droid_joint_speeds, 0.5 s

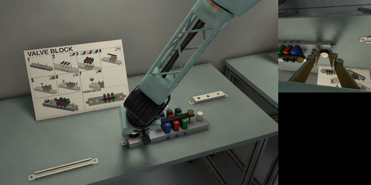R joints 19 38 112 121 -40 -50, 664 -419 66, -10 -55 -83, 99 -17 -1, 40. Torso joints 24. Camera 928 338 823, -28 -76 -58, -94 34 1

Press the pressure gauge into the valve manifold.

[0.00, 0.01, 0.00, -0.01, 0.01, 0.02, 0.82, 0.000]
